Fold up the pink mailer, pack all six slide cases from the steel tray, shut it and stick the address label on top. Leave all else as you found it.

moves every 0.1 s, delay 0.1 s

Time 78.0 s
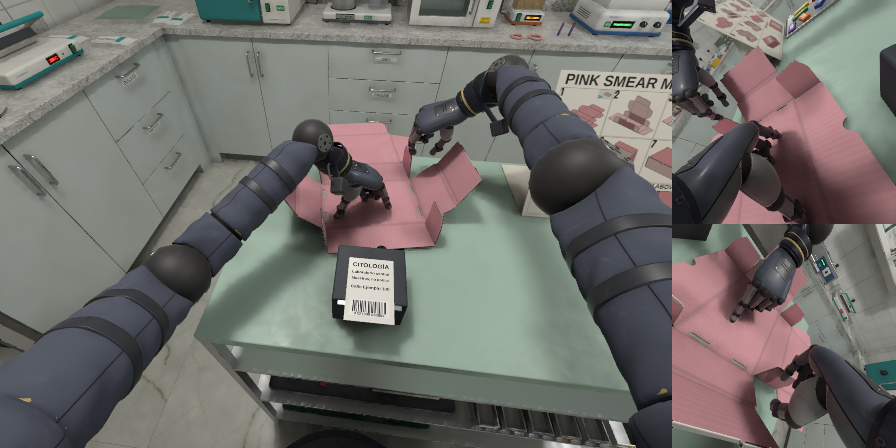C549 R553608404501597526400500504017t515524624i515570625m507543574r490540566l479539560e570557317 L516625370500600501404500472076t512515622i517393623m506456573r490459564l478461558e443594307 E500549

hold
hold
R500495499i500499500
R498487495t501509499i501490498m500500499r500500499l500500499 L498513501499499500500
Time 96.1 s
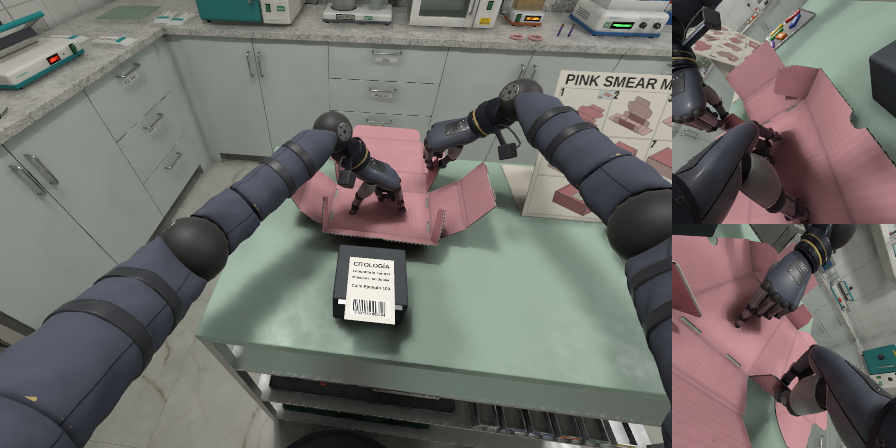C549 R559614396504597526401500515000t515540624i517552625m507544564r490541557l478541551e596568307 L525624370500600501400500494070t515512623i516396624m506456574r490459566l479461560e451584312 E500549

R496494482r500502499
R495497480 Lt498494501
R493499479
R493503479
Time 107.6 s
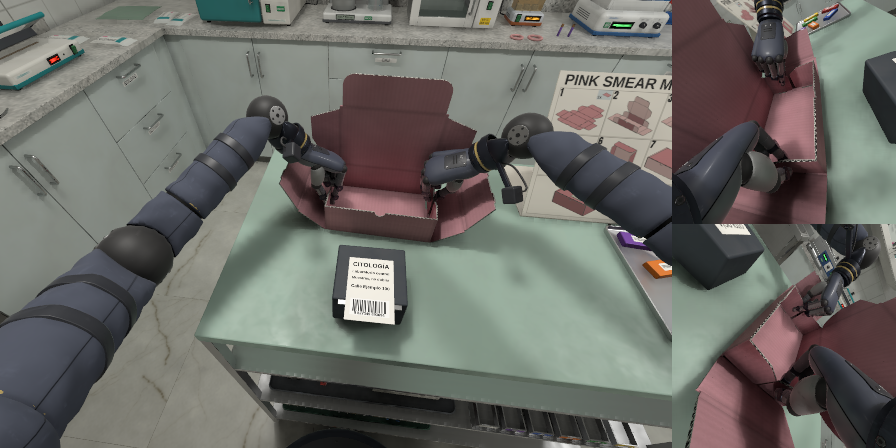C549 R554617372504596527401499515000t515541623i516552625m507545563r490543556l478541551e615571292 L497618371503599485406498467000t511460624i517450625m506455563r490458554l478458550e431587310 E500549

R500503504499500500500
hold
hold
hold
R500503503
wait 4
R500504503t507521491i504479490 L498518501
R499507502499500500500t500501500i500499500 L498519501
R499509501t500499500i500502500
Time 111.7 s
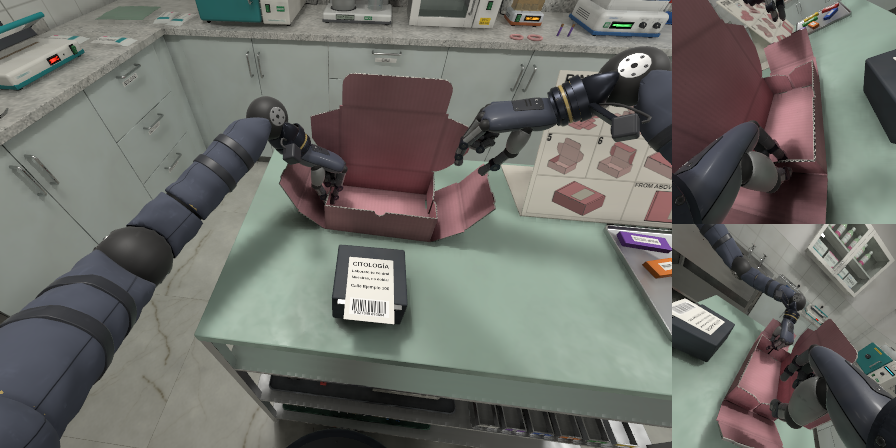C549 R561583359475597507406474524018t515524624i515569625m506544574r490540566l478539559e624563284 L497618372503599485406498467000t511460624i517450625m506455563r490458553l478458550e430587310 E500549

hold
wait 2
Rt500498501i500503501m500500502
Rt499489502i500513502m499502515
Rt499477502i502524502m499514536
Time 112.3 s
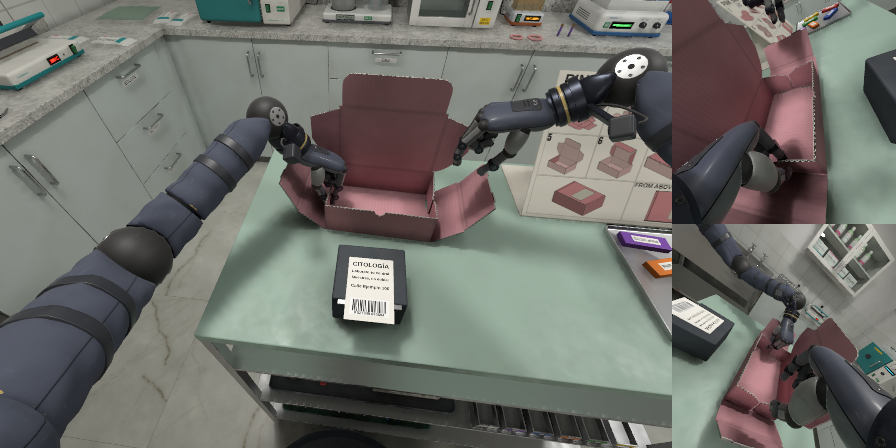C549 R561584360475597506406474524020t515522625i515572626m506543576r490540566l478539559e623563284 L497618372503599485406498467000t511460624i517450625m506455563r490458553l478458550e430587310 E500549

Rt500470499i504527499m499545546
Rt501476497i507520497m501558532
Ri506511497m501541511
Rm501522500
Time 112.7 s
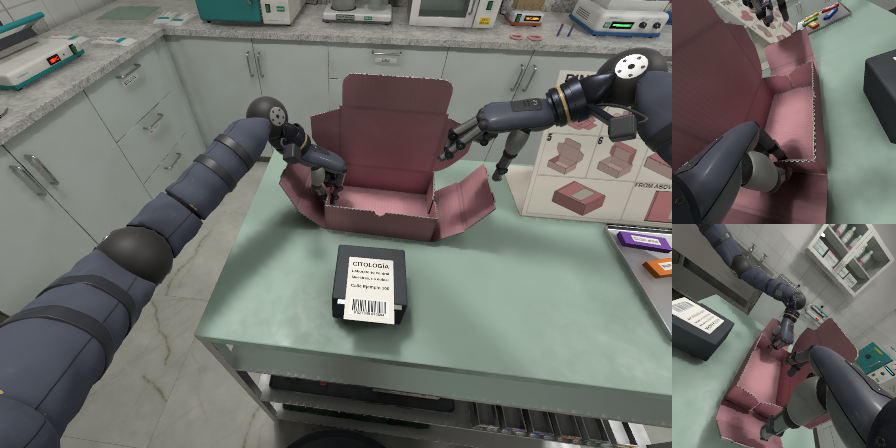C549 R561584360475597507406474524092t515491624i521602625m505593626r490540566l478539559e623563284 L497618372503599485406498467000t511460624i517450625m506455563r490458553l478458550e430587310 E500549

hold
Ri501503499
hold
hold
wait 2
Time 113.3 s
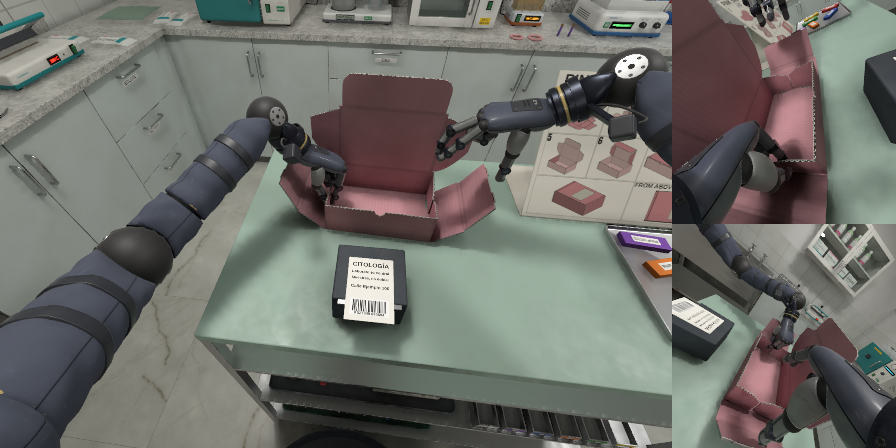C549 R561584360475597507406474524096t515488623i524604625m506606625r490540566l478539559e623563284 L497618372503599485406498467000t511460624i517450625m506455563r490458553l478458550e430587310 E500549

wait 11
R520509503501504503500t500510501i500494500m500494500
R540515501502508506500t500516501i500488500m500488500
R549518499502509508500t500514501i500488500m500488500
R547519500502509508500t499512500i500488500m500488500
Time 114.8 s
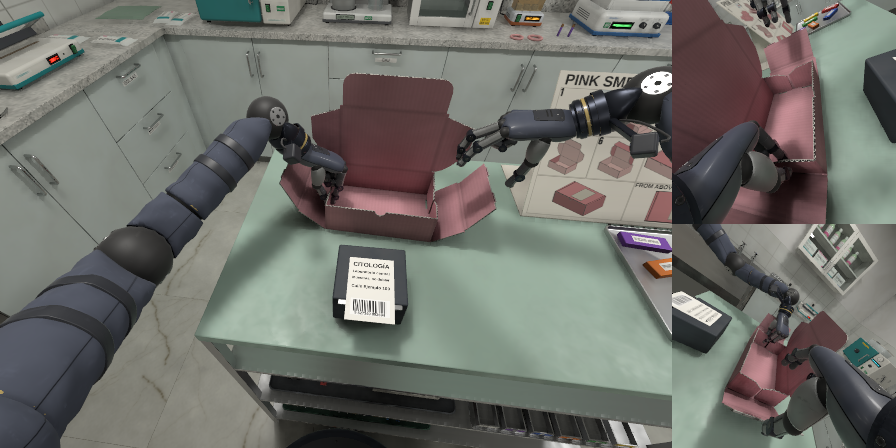C549 R572587359470595511410468530080t516501624i524594625m506597625r490540566l478539559e627565278 L497618372503599486406498467000t511460624i517450625m506455563r490458553l478458550e430587310 E500549

R540522500502508507500t499513500i500487500m500488500e512502473
R533523500502507506500t500513500i500488500m500488500e509501479
R520516501t500511500i500488500m500488500
Rt500508500i500495500m500488500 L497520501
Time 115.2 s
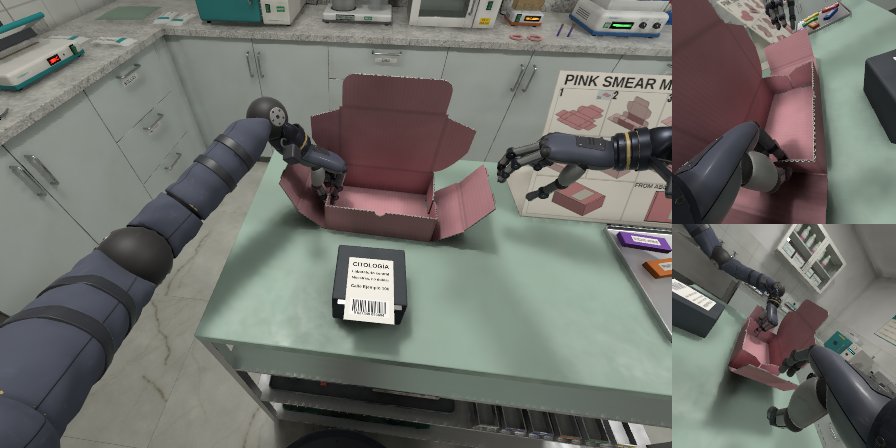C549 R588595358462591518418458539050t515516625i524579625m506582625r490540566l478539559e632566267 L497618372503599485406498467000t511460624i517450625m506455563r490458553l478458550e430587310 E500549

R500503504499500500500t500502500i500495500m500495500
Rt500502500i500497500m500495500
Rt501504499i500497499m500498499
Rt500502500i500499500m500498500
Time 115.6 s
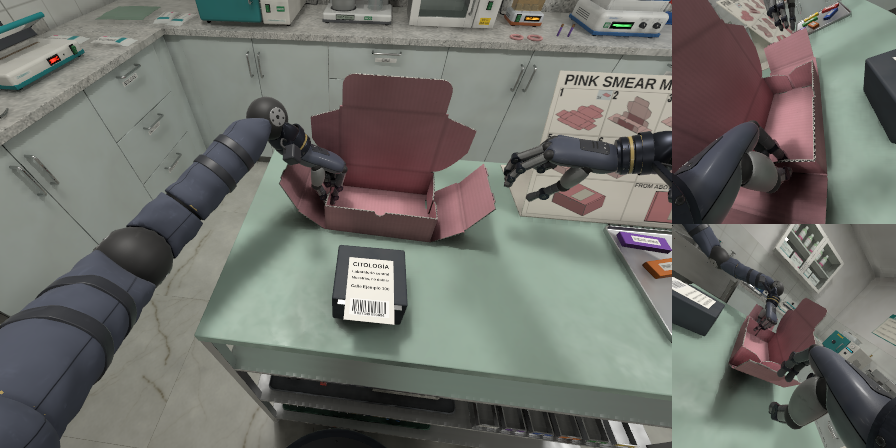C549 R588596357462591518418458539037t515521625i524572625m506573625r490540566l478539559e633567266 L497618372503599486406498467000t511460624i517450625m506455563r490458553l478458550e430587310 E500549

Rt501509498i500495499m500496499r500500499 L497519501498500501500
Rt500499500i500500501m501500500r500500501 L497517501500500501500
Rr500500501 L497516501499500501500
L497516501
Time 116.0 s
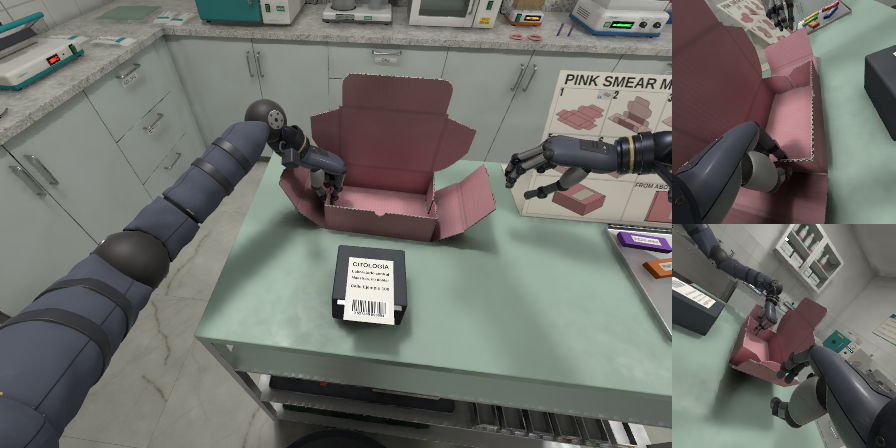C549 R588596357462591518418458539030t515525624i524570625m506570625r490540566l478539559e633567265 L497618371504599489406500467000t511460624i517450625m506455563r490458554l478458551e429588308 E500549

Rm500500501
L497516501497500502500
hold
R499505503
R499519503 L498514501
R499534502 L498513500
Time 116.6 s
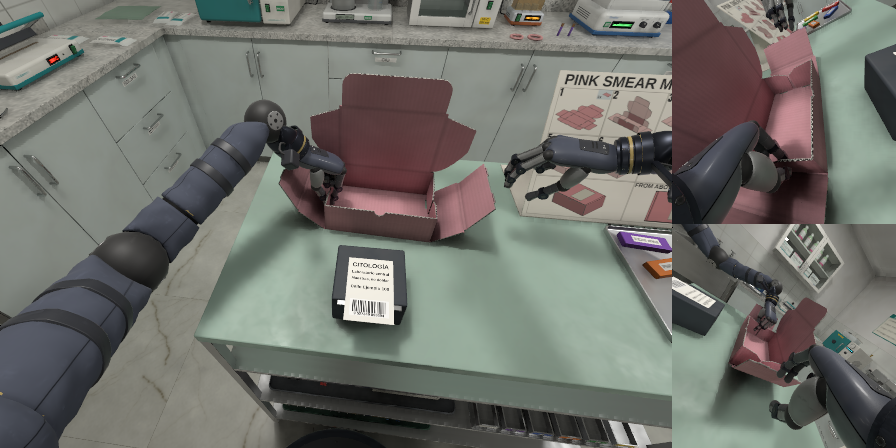C549 R588596357462591518418458539034t515522624i524571626m507571626r490540566l478539559e633567265 L497618371504599489406500467000t511460623i517450625m506455563r490458554l478458551e428589308 E500549

R497537503500499500500
R493529503500497500500
R484513505500494500500
R476500507500491500500
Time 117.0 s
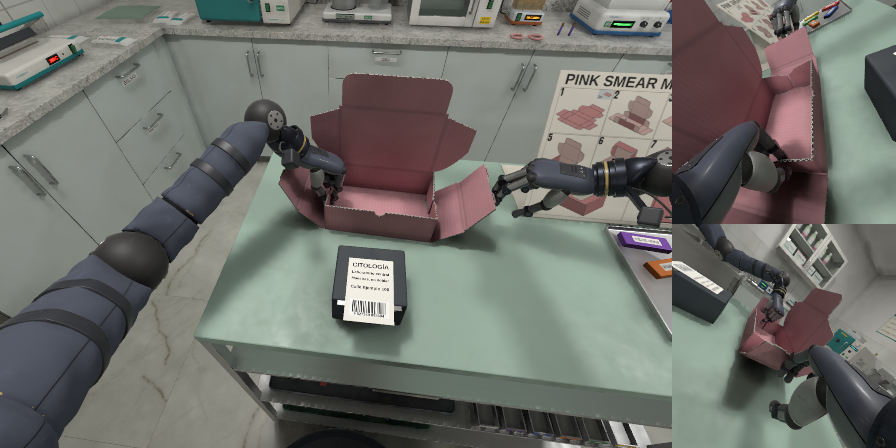C549 R586609357461591517417458537034t515522624i524571626m507571626r490540566l478539559e631572266 L496618371504599489406500467000t511460623i517450625m506455563r490458554l478458551e428588308 E500549

R472492509500490500500e490501521
R471490510499491500500
R472489510499491500500
R472490509500491500500m500501500
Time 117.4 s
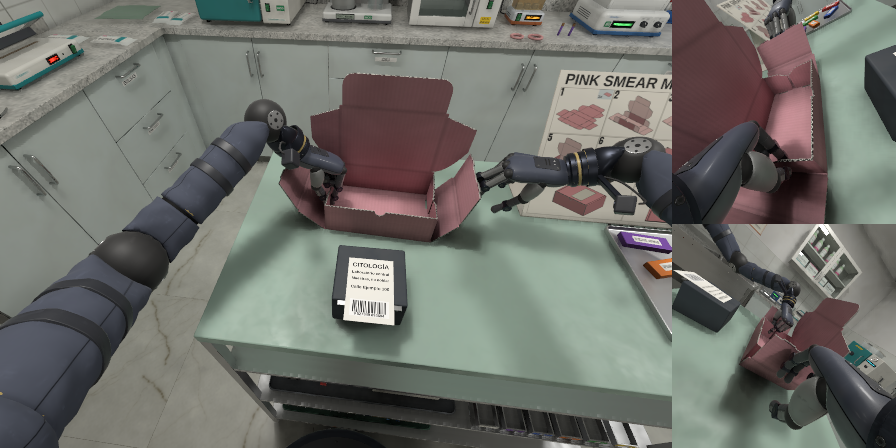C549 R577607359459590513414457527034t515522624i524571626m507571626r490540566l478539559e627573274 L497618371504599489406500467000t511460623i517450625m506455563r490458554l478458551e428588308 E500549

R470493509500492499500
R467498508499494499500m500503500
R468503508m500503500
R471506507500499499500m500503500
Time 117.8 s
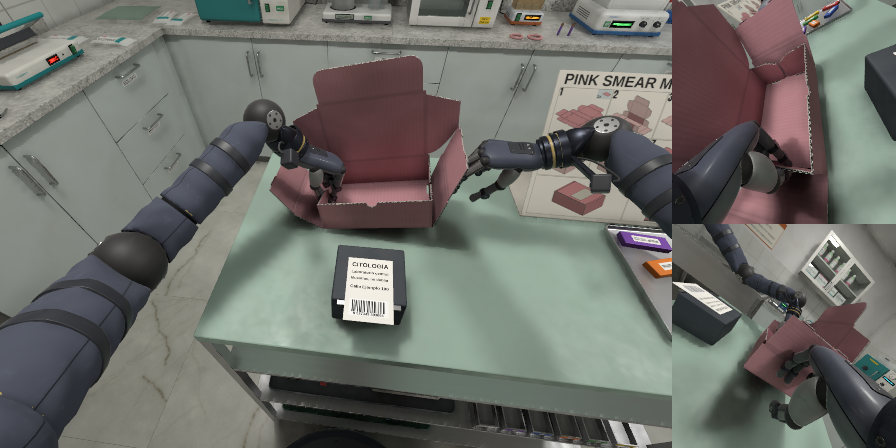C549 R563603362458590507411457516034t515522624i524571626m506570625r490540566l478539559e621574283 L496618371504599489406500467000t510461624i517451624m506455563r490458554l478458551e428588308 E500549

R476510506e493502509 L501513500
R478516506499499498500m500508501
R478520506498499493500i500501500m500512503
R477520504497499488500m500515503
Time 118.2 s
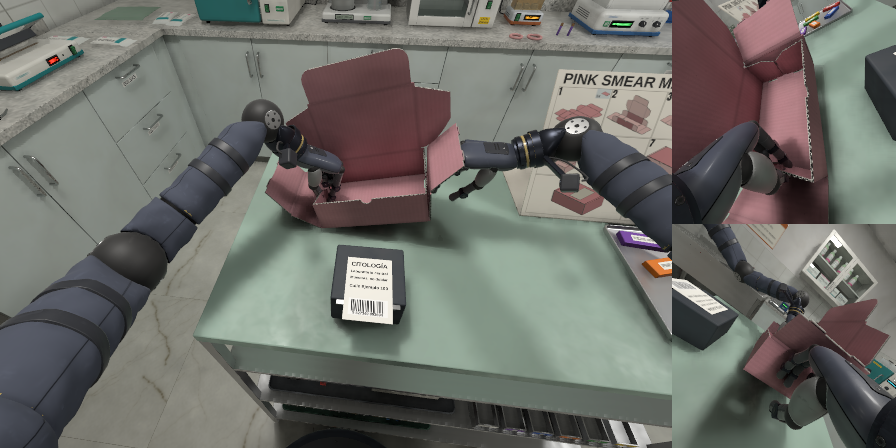C549 R555604364457590508411457515029t515522624i523570626m506563623r490540566l478539559e618575286 L495618372504599489406500467000t509462623i517453624m506455563r490458554l478458551e427589308 E500549

R480517502497499484500m500516504 L499513500
R485516501497499481500m501515502
R490513501497499480500m501513502 Li502509494
R492511500497499481500m502511501
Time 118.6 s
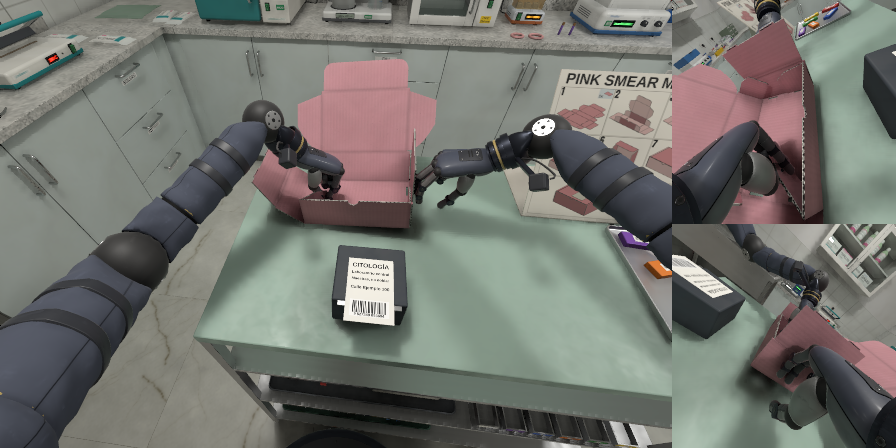C549 R550613365477597504404476517034t515522624i523571626m505571626r490540566l478539559e615573290 L495619371504599486406499467000t503457621i520465618m506455563r490457555l478458551e428589308 E500549

R493507499498499487500m502509500 Lt513484494i500501499
Rm502508500
Rm502507500
Rm502507500
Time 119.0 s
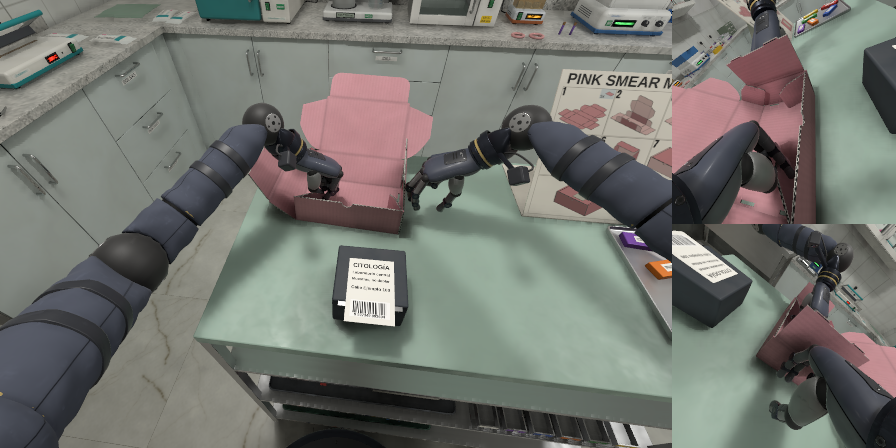C549 R550616365494600501402494518035t515522624i523571626m506573626r490540566l478539559e613570293 L495621370503599486406499467000t504451619i521470615m506455563r489457555l478458551e428589307 E500549

R496501499 L505501500
R503501497
R512500496m502506499
R517499496e507496494
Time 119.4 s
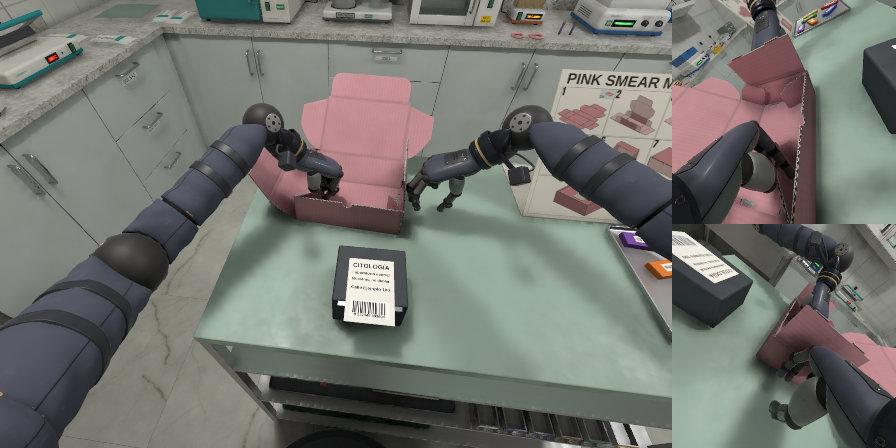C549 R551616364494600501402494518036t515522624i523571626m507574626r490540566l478539559e613570293 L495621370503599486406499467000t505450618i520469615m506455563r489457555l478458551e429589307 E500549

R518498496m501501499e508493494
R519497496m500499500
R518496496m499498500
R519494496m499497500
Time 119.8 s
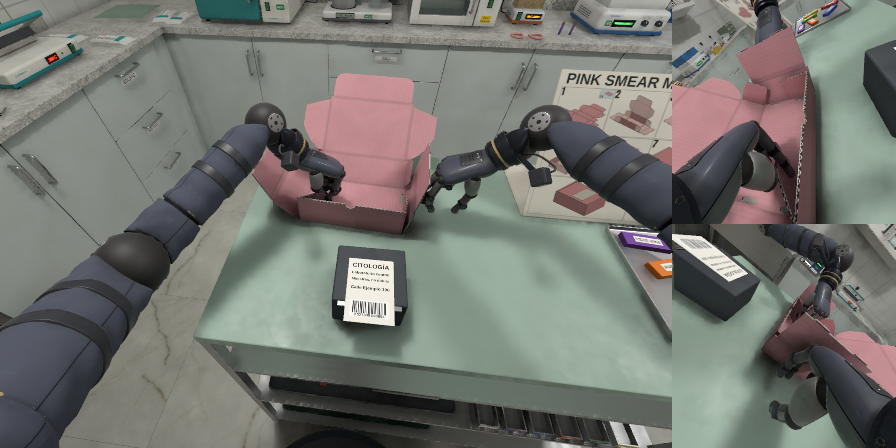C549 R558615362495600501402495517038t515522624i523571626m508577625r490540566l478539559e617568290 L496620370503599487406499467000t504449618i520468616m506455563r489457555l478458551e429589307 E500549

R520492497m499496500
R520490497
R518490497m499497500
R512493498
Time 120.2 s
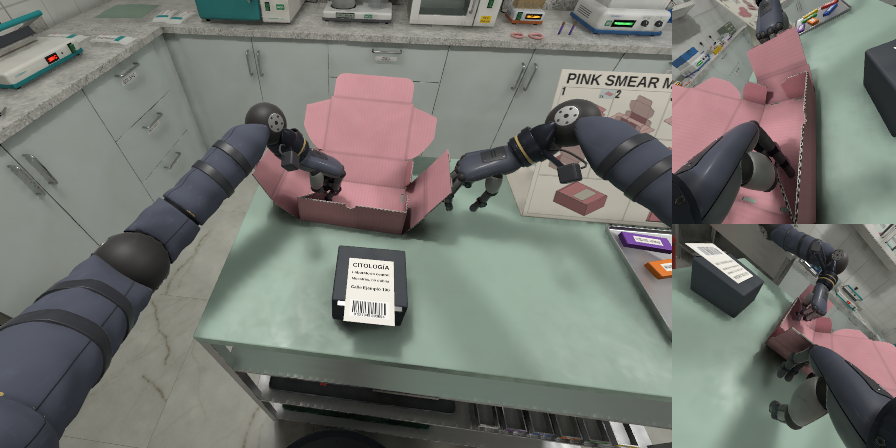C549 R566612361495600501402495517036t515522624i523571626m507574625r490540566l478539559e620567286 L496620370503599487406498467000t504448618i520468616m506455563r489457555l478458551e429589307 E500549

hold
hold
hold
hold
hold
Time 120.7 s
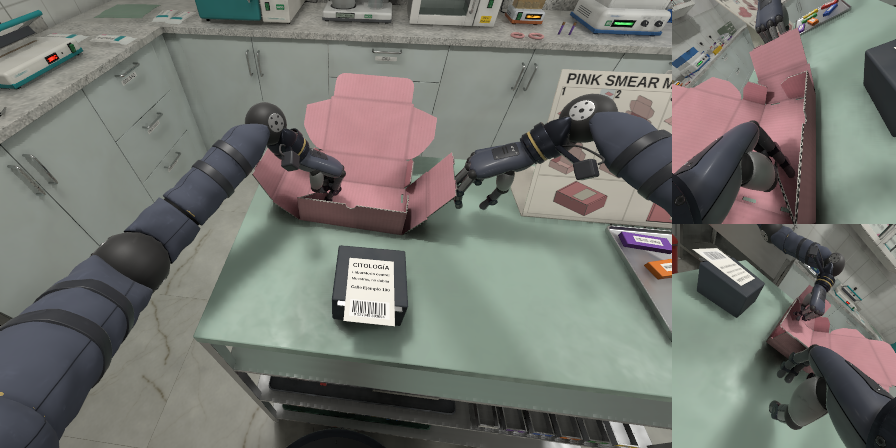C549 R570609360495600501402495517034t515522624i523571626m506571625r490540566l478539559e621566285 L496620370503599487406498467000t504448618i520468616m506455563r490457555l478458551e429589307 E500549

R500499499
R500498497
hold
R500500499
hold
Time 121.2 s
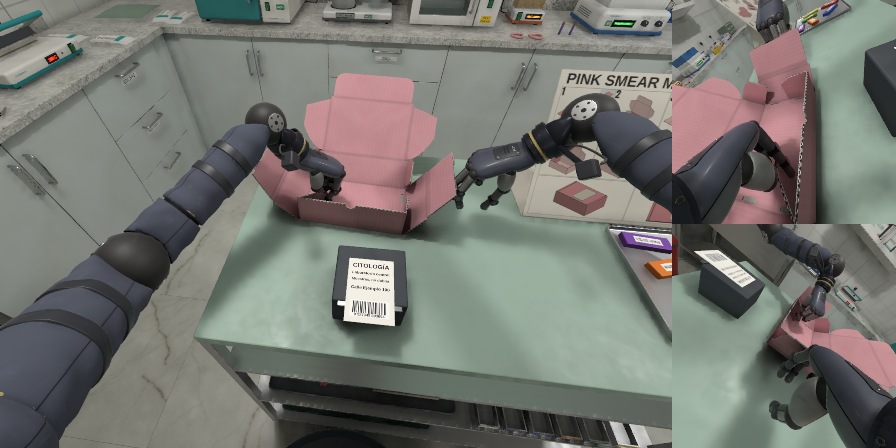C549 R570609359495600501402495517034t515522624i523571626m506571625r490540566l478539559e622566285 L496620370503599487406498467000t504448618i520468616m506455563r489457555l478458551e429589307 E500549

hold
R509482501t500503500i500497499m500497500
R516463503t501510499i500494499m500496499r500500499
R512454507t502524493i499487497m500489496r500500497l501501498
R500455513501500500500t499500501i500500501m500500501r500500499l501500500e492481513
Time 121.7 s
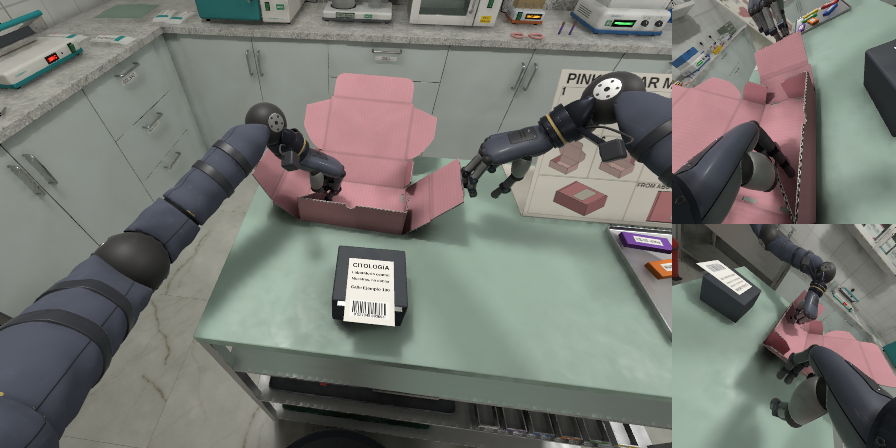C549 R574599360495600501402495517024t516529624i523566625m506568624r490540566l478539559e622563284 L496620370503599487406498467000t504448618i520468616m506455563r489457555l478458551e429589307 E500549

R487465522503500498500t499492502m500503502r500500501
R477478529504500497500
R470492532506501497500l500500501
R466500534508502497500
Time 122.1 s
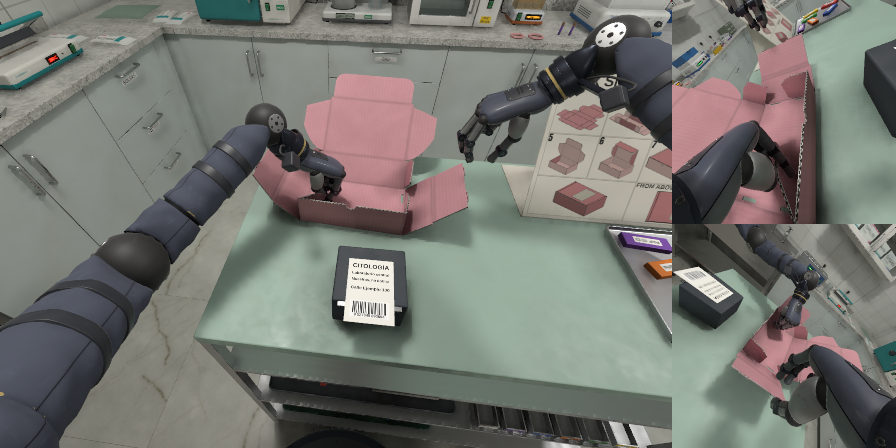C549 R567585370497600506401496517027t515526624i523568626m506568625r490540566l479539559e616557293 L496621370503599487406498467000t504448618i520468616m506455563r489457555l478458551e429589307 E500549

R466502534508501496500
R466503534508501496500
R466512528509501497500e478499516
R468523519509501497500e486507509
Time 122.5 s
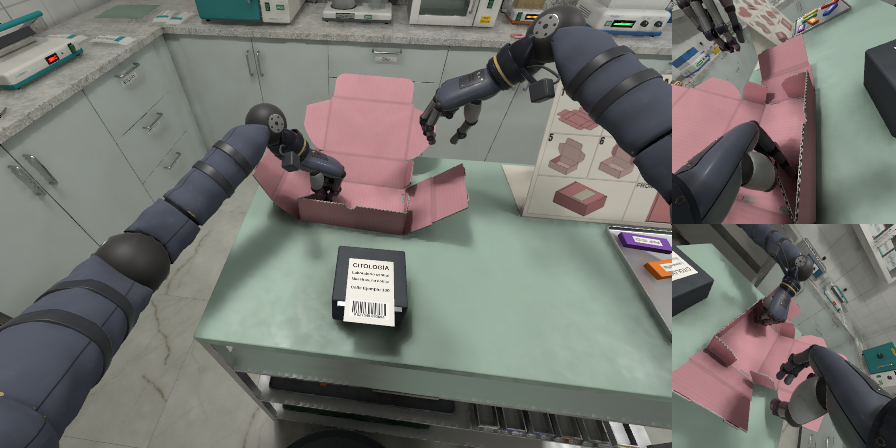C549 R553587385502599517402499518028t515526624i523568626m506568625r490540566l479539560e603556303 L496621370503599487406498467000t504448618i520468616m506455563r489457555l478458551e429589307 E500549

R477535508507501498500e496516501
R487542501
R495529499502500500500
hold
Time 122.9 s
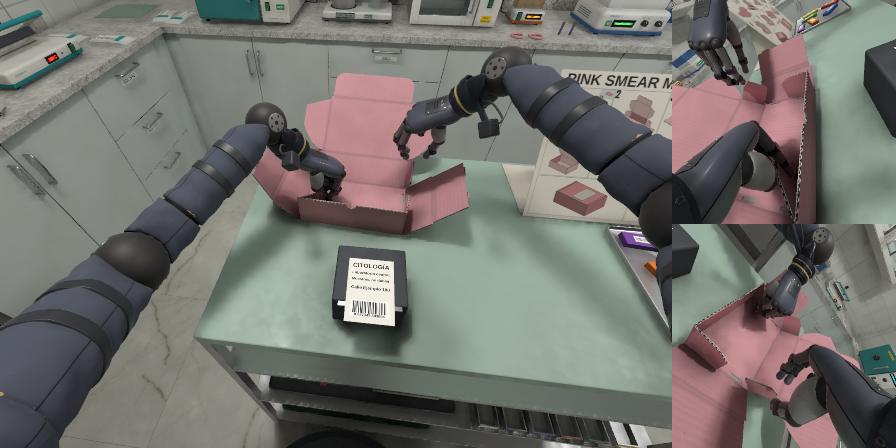C549 R544601389505597524402501519028t515526624i523568626m506568625r490540566l479539560e600561305 L496620370503599487406498467000t504448618i520468616m506455563r489457555l478458551e429589307 E500549

hold
hold
R501509500
R501517500
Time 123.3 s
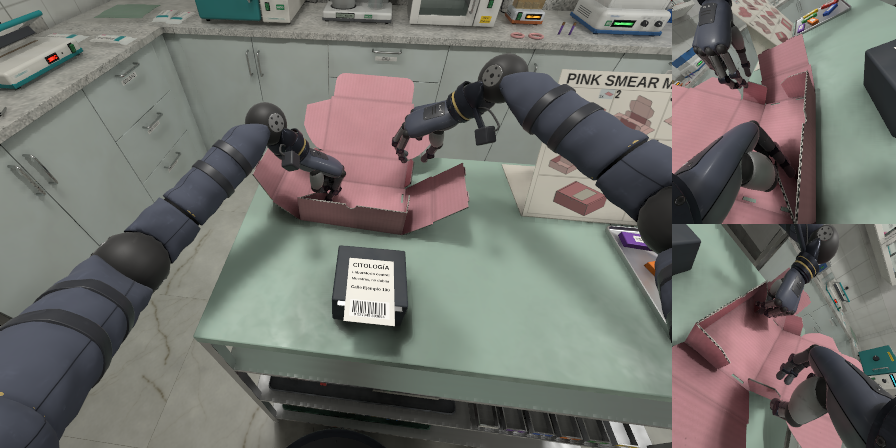C549 R544602389505597525402500519028t515526624i523568626m506568625r490540566l479539560e600562305 L496620370503599487406498467000t504448618i520468616m506455563r489457555l478458551e429589307 E500549

R500520501
R499518502
R499511501
hold
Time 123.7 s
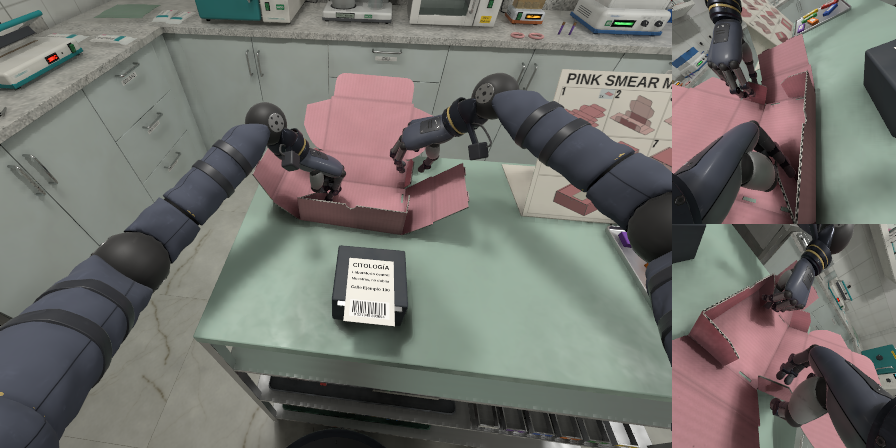C549 R544610389505597525402500519028t515526624i523568626m506568625r490540566l479539560e599566305 L496620370503599487406498467000t504448618i520468616m506455563r489457555l478458551e429589307 E500549

hold
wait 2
Rt500506500i500493500m500495500
hold
Rt500505500i500493499m500495500
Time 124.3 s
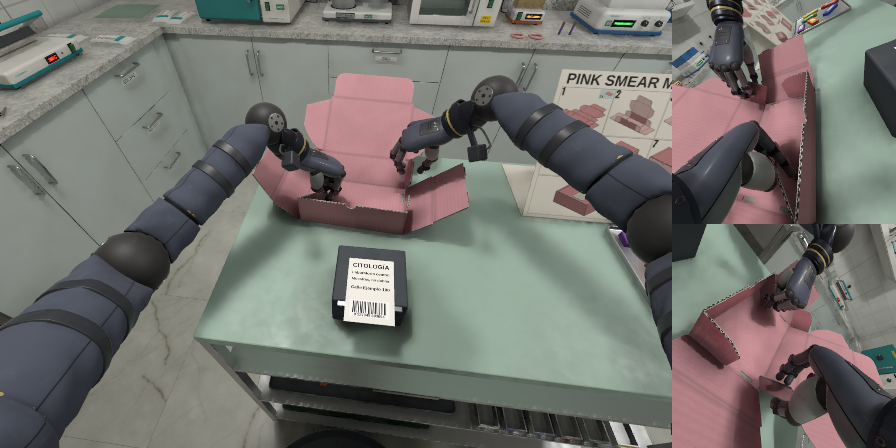C549 R544610389505597525402500519022t515528624i524564626m506566625r490540566l479539560e599566305 L496620370503599487406498467000t504448618i520468616m506455563r489457555l478458551e429589307 E500549

Rt500504500i500493499m500495500
Rt500504500i500494500m500495500
Rt500504500m500495500
Rt500504500i500495500m500495500
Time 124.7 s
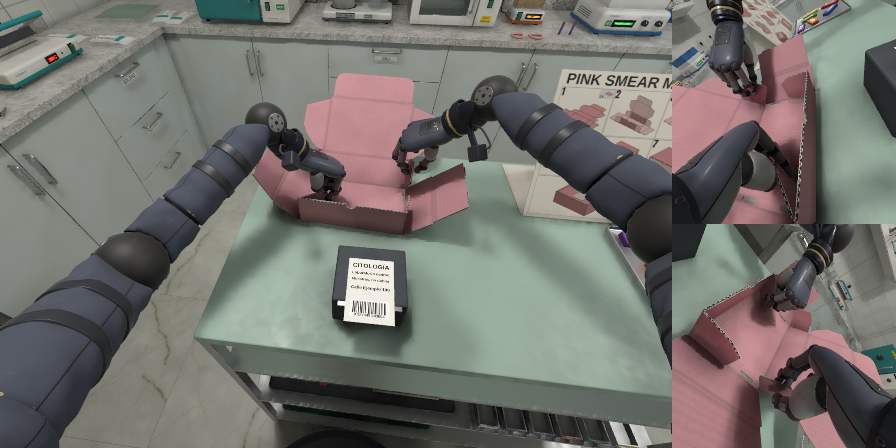C549 R544610389505597525402500519009t515534624i524556626m506559625r490540566l479539560e599566305 L496620370503599487406498467000t504448618i520468616m506455563r489457555l478458551e429589307 E500549

Rt500505500i500495500m500495500
Rt500505500m500495500
Rt500502500
Rt501512495i498493497m500495497r500500499l500500499
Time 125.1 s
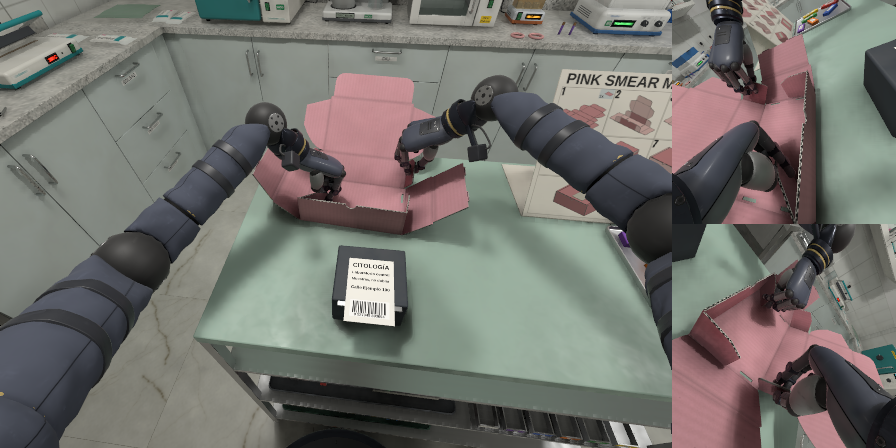C549 R544610389505597525402500519001t515537625i524552626m506554626r490540566l479539560e599566305 L496620370503599487406498467000t504448618i520468616m506455563r489457555l478458551e429589307 E500549

Rt503525489i497487494m499490493r500500497l500500497
Rt504533483i496484492m499486491l501500497
Rt504531484i495484492r500500497l501501497
Rt505531484i496483492r500500497l501501497
R501499501m503486492r500500497
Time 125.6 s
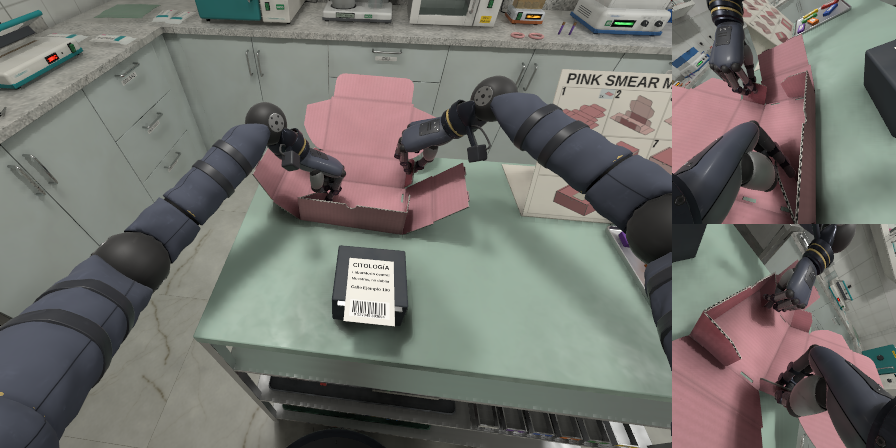C549 R543610389505597525402500519000t514539624i521551625m503552624r490540563l479539557e599566304 L496620370503599487406498467000t504448618i520468616m506455563r489457555l478458551e429589307 E500549

Rt505532484r500500497l500500498
hold
Rm498488493r500501497l500500498
R503501498 L503503497
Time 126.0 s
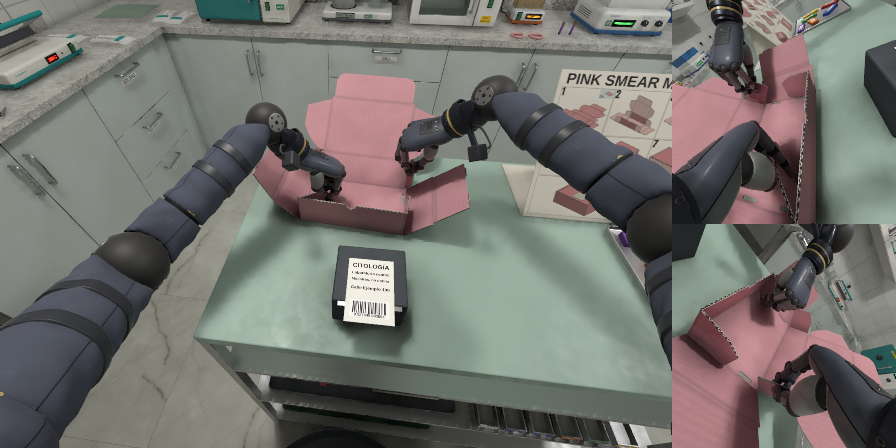C549 R544610389505597525402500519000t517539624i526551625m508552624r490540560l479540553e599566304 L496620370503599487406498467000t504448618i520468616m506455563r489457555l478458551e429589307 E500549

R509500495 L510503493500499500500
R514500492500499500500r499501498l500501499 L516502490
R516500492 L517502489500499501500
R515500491500499500500 L516502489
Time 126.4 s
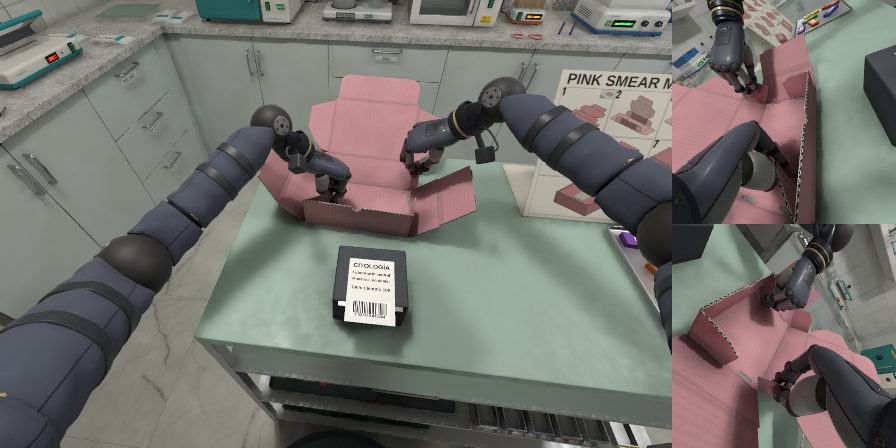C549 R547610387505597526402500519000t517539624i526551625m507552624r490541557l479540552e603567302 L500620368503599487406499466000t504448618i520468616m506455563r489457555l478458551e430590307 E500549

R515499490 L516503489500499500500
R515499490499499500500i492482492m499488494r500501499l500501500 L516503489
R516499492499498500500 L516503489499499500500
R512499494e508496494 L513503492
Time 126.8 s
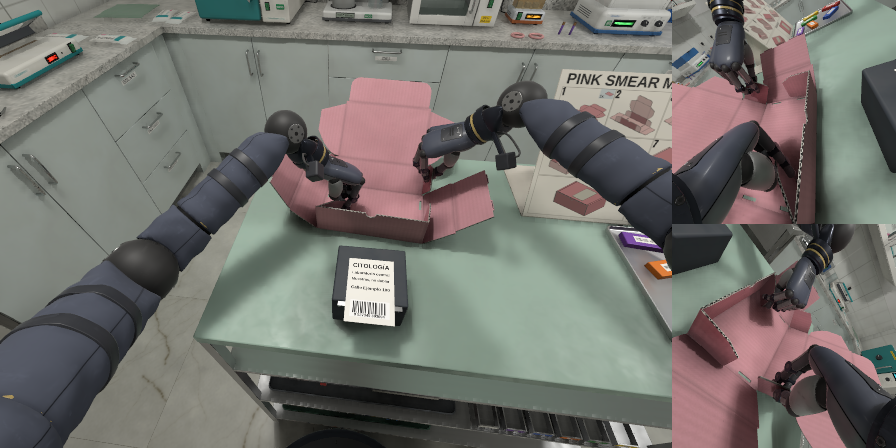C549 R553610383505597526402500518000t517539624i526551626m507552624r490542556l478541551e608567298 L506620364503599487406499465000t504448617i520468616m506455563r489457555l478458551e432592306 E500549

R506499497 L507503496
hold
hold
hold
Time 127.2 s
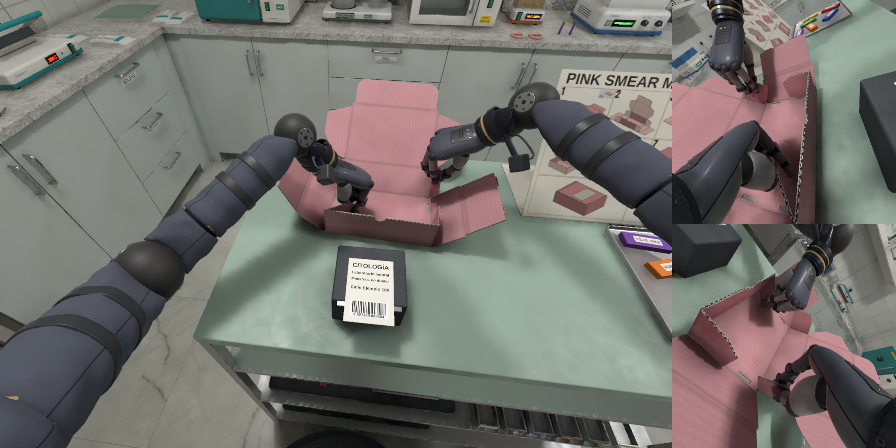C549 R557610381504597525401500516000t517539624i525551626m509551624r490543556l478542551e610566297 L510620362504599486406499465000t504448617i520468616m506455563r489457555l478458551e433592306 E500549

hold
L499500496507499500500
L498498493514499498500
L497498491516500497500
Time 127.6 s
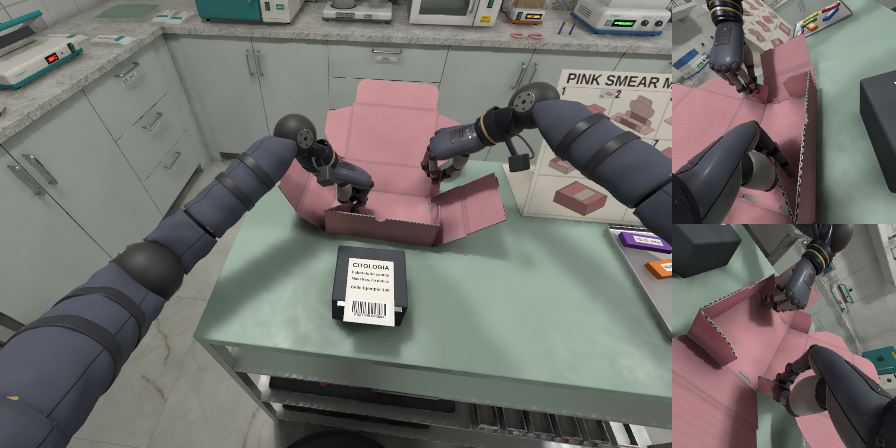C549 R557610381504597525401500516000t517539624i525551626m509551624r490543556l478542551e610566296 L510620362504599490407500464000t504448617i520468616m506455563r489457555l478458551e432593305 E500549

L497499491516500497500
R500500500 L498499491517500497500
L498499491517500497500
L498500490516500497500
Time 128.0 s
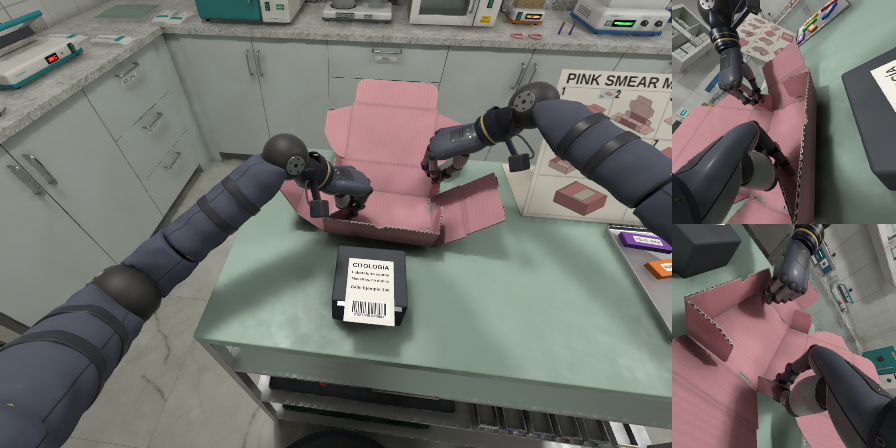C549 R557610381504597525401500516000t517539624i525551626m509551624r490543556l478542551e610566297 L510618359509598515407514466000t504447617i520467616m506455563r489457555l478458551e423599299 E500549

Rt503532483i493482490m497490494 L498501490516500497500
L498501490516500497500
L498501491515500498500
L498502494510500499500
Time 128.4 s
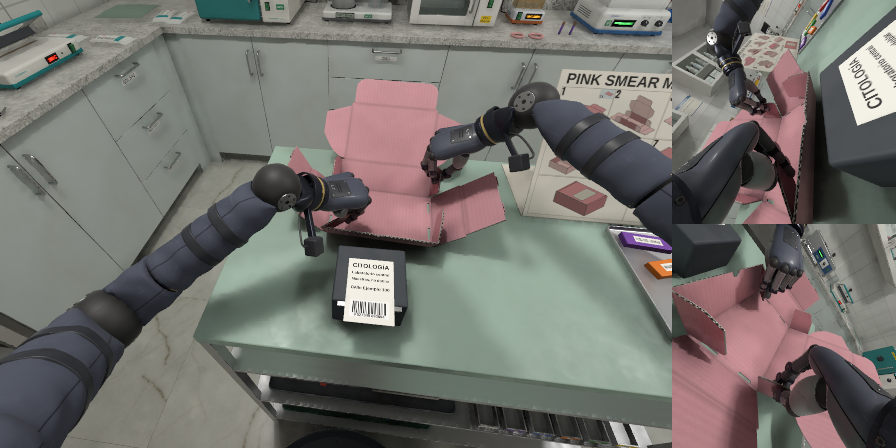C549 R557610381504597525401500516000t517539624i525551626m508552624r490543556l478542551e610566297 L509616356513591539408526471000t504447617i520467616m506455563r489457555l478458551e417605292 E500549

hold
hold
L499502500
Lt512491497
